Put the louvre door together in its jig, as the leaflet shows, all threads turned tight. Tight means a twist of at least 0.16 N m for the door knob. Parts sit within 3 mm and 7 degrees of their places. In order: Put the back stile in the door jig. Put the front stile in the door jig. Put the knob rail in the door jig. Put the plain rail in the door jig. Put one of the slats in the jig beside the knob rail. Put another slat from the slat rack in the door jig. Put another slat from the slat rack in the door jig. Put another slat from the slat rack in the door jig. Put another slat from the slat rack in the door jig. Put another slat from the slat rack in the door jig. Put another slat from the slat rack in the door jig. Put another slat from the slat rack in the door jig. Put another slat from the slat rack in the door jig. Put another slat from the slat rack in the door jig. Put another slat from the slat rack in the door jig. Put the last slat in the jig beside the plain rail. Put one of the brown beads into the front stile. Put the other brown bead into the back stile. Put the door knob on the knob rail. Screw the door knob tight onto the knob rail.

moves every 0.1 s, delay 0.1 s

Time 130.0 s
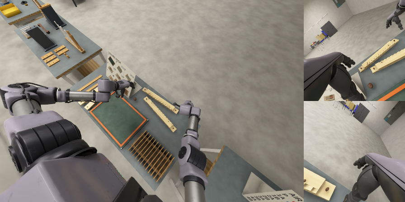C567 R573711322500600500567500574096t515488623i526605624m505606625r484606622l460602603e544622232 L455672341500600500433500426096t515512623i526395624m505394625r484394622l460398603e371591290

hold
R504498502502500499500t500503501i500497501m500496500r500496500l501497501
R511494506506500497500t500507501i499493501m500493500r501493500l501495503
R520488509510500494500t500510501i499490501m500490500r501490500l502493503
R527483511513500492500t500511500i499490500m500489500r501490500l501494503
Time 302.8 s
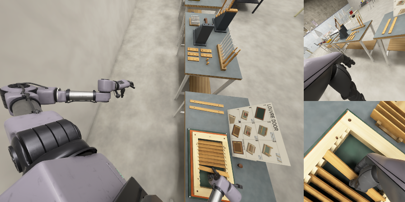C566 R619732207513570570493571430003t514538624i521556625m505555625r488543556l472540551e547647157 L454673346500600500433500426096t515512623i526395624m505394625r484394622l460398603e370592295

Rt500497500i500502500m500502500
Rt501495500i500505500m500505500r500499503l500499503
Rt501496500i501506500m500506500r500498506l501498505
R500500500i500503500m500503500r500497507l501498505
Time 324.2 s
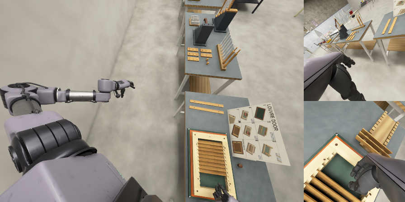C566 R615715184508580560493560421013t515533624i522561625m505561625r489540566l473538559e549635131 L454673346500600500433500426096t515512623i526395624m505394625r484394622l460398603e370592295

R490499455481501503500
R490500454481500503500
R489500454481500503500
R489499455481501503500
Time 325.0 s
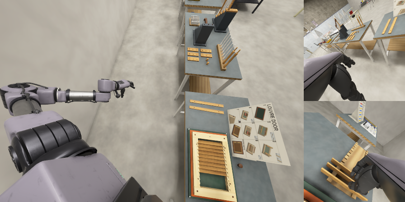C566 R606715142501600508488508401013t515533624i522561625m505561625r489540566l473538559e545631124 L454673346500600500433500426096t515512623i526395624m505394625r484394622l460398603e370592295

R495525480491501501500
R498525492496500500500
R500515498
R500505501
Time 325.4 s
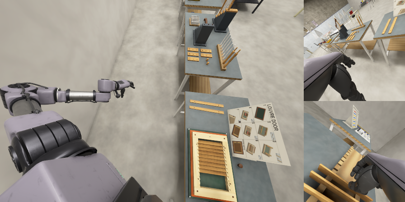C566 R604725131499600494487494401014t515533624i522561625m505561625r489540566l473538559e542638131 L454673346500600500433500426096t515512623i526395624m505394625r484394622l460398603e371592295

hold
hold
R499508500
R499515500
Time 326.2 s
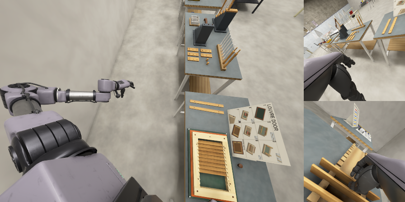C566 R603732132499600494487493401013t515533624i522561625m505561625r489540566l473538559e542641138 L454673346500600500433500426096t515512623i526395624m505394625r484394622l460398603e370592295

hold
Rt500502500i500499500m500499500
Rt500505500i500495500m500496500
Rt500505500
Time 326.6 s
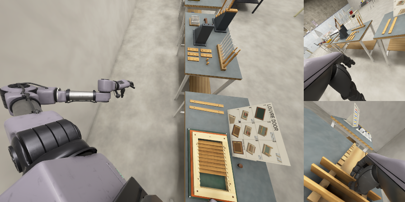C566 R603733132499600493487493401013t515533624i522561625m505561625r489540566l473538559e542642138 L454673346500600500433500426096t515512623i526395624m505394625r484394622l460398603e370592295

Rt500505500i500495500m500496500
Rt500505500i500495500m500496500
Rt500503500i500495500m500496500
Rt500502499i500499499m500499500
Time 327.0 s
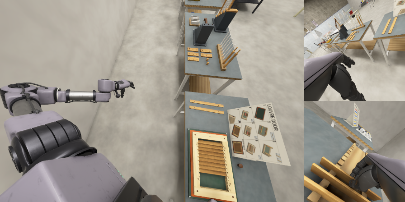C566 R603733132499600493487493401004t515538625i521556626m505556625r489540566l473538559e542642138 L454673346500600500433500426096t515512623i526395624m505394625r484394622l460398603e370592295

R500501500t502514495i500494497m500496497r500500499l500500499
Rt503525489i499489495m500491495r500500497l500500497
Rt504531484i499484493m500487492
R500498500t504529485r500500497
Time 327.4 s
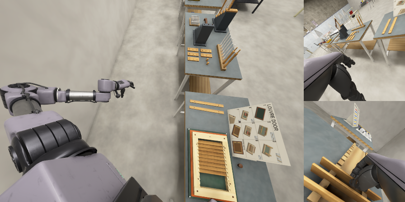C566 R603733132499600493487493401001t515540624i521555625m505555625r489540565l473538558e542642138 L454673346500600500433500426096t515512623i526395624m505394625r484394622l460398603e370592295

R501489500t504528486m500486493r500500497l500500498
R501478499l500500498
R501467500r500500497l500500498
R501464505502500500500r500501497l500501498
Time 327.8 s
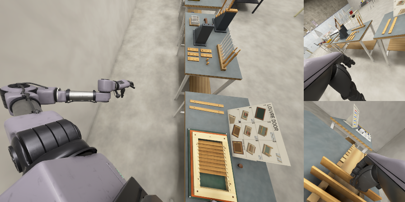C566 R603728132499600493487493401000t514541624i521555625m505555625r489540561l473538555e542639134 L454673346500600500433500426096t515512623i526395624m505394625r484394622l460398603e371592295

R505471519506500500500
R509482534509500500500r500501498l500501498
R511492544512500500500
R512498547514500500500t505528487i499483493r500501498l500501498
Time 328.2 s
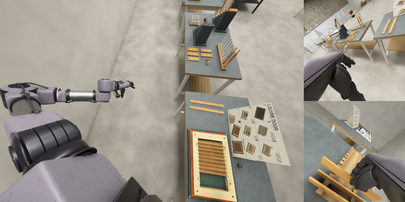C566 R605716140500600501488501401000t514541624i521555625m505555625r488541558l473539553e544634127 L454673346500600500433500426096t515512623i526395624m505394625r484394622l460398603e370592295

R512500546514500499500
R512500547513500499500
R511500547513500499500
R512501546514500499500
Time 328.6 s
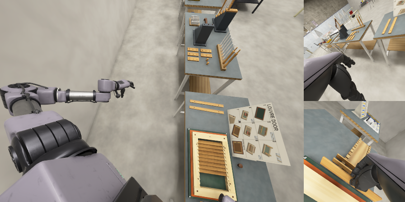C566 R610715161501598521488521403000t515540624i521555625m505555625r488542556l472540551e547638134 L454673346500600500433500426096t515512623i526395624m505394625r484394622l460398603e370592295

R511502545514500499500
R511503542512499499500
R508508531509499499500
R505512518505500499500
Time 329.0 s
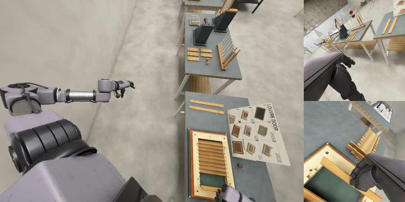C566 R615716181502592539488539409000t515540624i521555625m505555625r488542556l472540551e549642143 L454673346500600500433500426096t515512623i526395624m505394625r484394622l460398603e370592295

R501508506
R500503502501500500500
hold
hold
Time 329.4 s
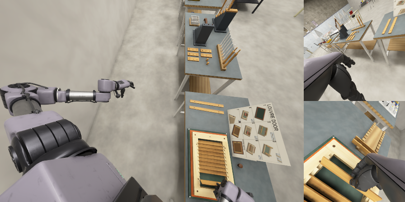C566 R616719186503590544489544411000t515540624i521555625m505555625r488542556l472540551e549644148 L454673346500600500433500426096t515512623i526395624m505394625r484394622l460398603e370592295

R500504502499500499500
R501508505498499499500
R501508506
R501506504
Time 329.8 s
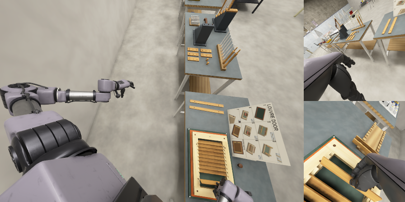C566 R617721187503590543490543410000t515540624i521555625m505555625r488542556l472540551e549645150 L454673346500600500433500426096t515512623i526395624m505394625r484394622l460398603e370592295

R500506502
R501505503
R502503503
R501502501500500499500
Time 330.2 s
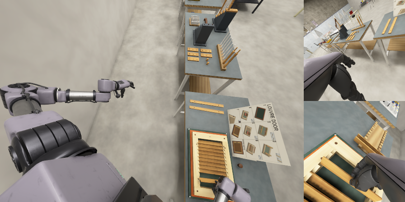C566 R617724189503591542490542410000t515540624i521555625m505555625r488542556l472540551e549646153 L454673346500600500433500426096t515512623i526395624m505394625r484394622l460398603e370592295

R500502501500501498500
R499503502500502498500
R499503503499501498500
R499502502
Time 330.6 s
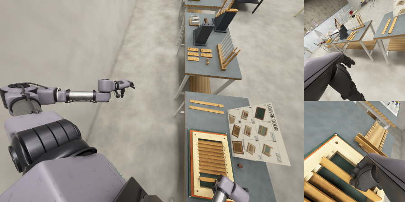C566 R617725189505590542490543410000t515540624i521555625m505555625r488542556l472540551e548646155 L454673346500600500433500426096t515512623i526395624m505394625r484394622l460398603e371592295

R500502502
R501503502
hold
hold
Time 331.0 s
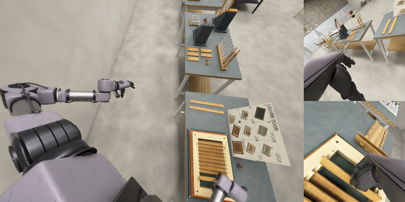C566 R617726190506591541490542410000t514540624i521555625m505555625r488542556l472540551e547647156 L454673346500600500433500426096t515512623i526395624m505394625r484394622l460398603e370592295

hold
Rt503515494i499491496m500493496
Rt501500500i500499500m500499500
Rt500499500i500501500m500501500
hold
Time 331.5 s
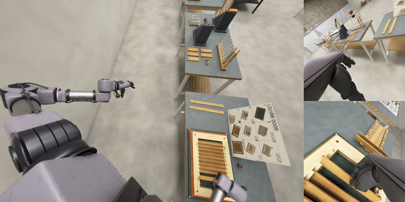C566 R617726190506591541490542410002t515539624i521556626m505556625r488542556l472540551e547647156 L454673346500600500433500426096t515512623i526395624m505394625r484394622l460398603e370592295

Rt500500499i500501500m500501500
Ri500501500m500501500
Rt500496500i501505500m500505500
Rt500494500r500499505l500499504
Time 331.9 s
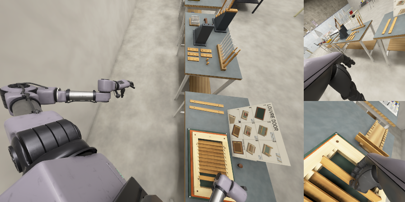C566 R617726190506591541490542410005t515538624i521557626m505557625r488542556l472540551e547647156 L454673346500600500433500426096t515512623i526395624m505394625r484394622l460398603e370592295

Rt500495501
Rt500498500i500501500m500501500r500500506l500499505
R499494498m500499500r500499505l500499504
R499484493m500499500r500499505l500499504
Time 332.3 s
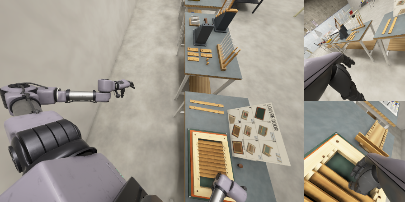C566 R617726191506591541490542410014t515533624i522562626m505561625r488541562l473538556e547647157 L454673346500600500433500426096t515512623i526395624m505394625r484394622l460398603e370592295

R497477483498501500500m500501500
R493476472494501501500t500499500m500501500
R490482462490500502500
R489492456487500503500
